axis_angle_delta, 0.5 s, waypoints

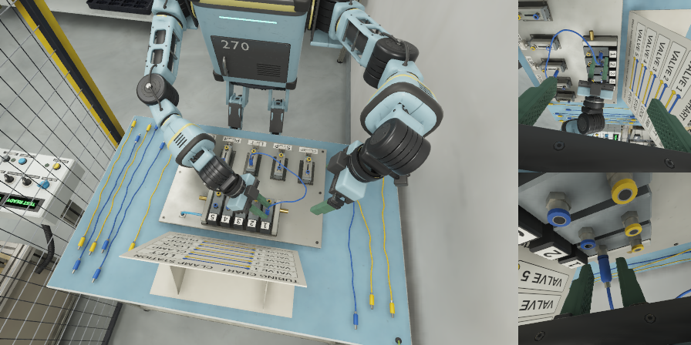R 584 124 82, 12 69 -71, -99 17 0, 28. L 624 258 347, -8 -36 -93, 97 -25 1, 110. Base. Camera 945 153 911, -51 -7 -86, -15 99 1

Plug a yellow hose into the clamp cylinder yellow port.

right position: -0.3 -1.7 3.7; rotation: -0.78 0.12 0.61 0.7
left position: 0.0 0.0 -0.1
